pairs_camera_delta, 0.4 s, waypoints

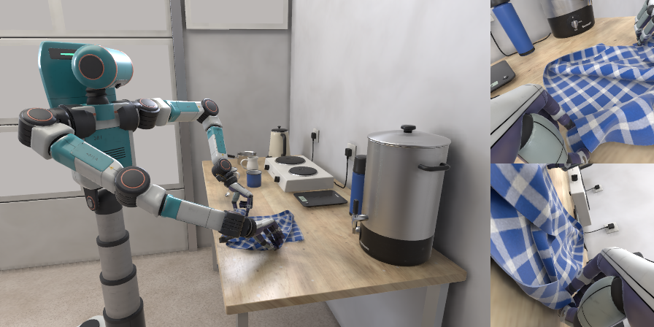R 102 285 1095, 62 75 22, 33 -50 80, 5, tips 15 36 122, 21 59 122, 4 54 123, -12 55 120, -28 60 108. L -9 216 1353, -3 100 -7, -99 -2 15, 9, tips 15 -26 122, 16 -63 122, 6 -36 87, -8 -31 79, -18 -33 70. Camera 1478, -2 -96 -28

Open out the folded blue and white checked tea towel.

R: position x=+1 y=-1 z=+1 grip=-5 thumb thumb_x=+0 thumb_y=+8 thumb_z=+0 index index_x=+0 index_y=-4 index_z=-1 middle middle_x=+0 middle_y=-7 middle_z=+0 ring ring_x=+0 ring_y=-7 ring_z=+0 little little_x=+0 little_y=-7 little_z=-1 | L: position x=+0 y=+0 z=+0 grip=-6 thumb thumb_x=+0 thumb_y=-8 thumb_z=+0 index index_x=+0 index_y=-3 index_z=+1 middle middle_x=+0 middle_y=+0 middle_z=+0 ring ring_x=-1 ring_y=+0 ring_z=+0 little little_x=+0 little_y=+0 little_z=+0
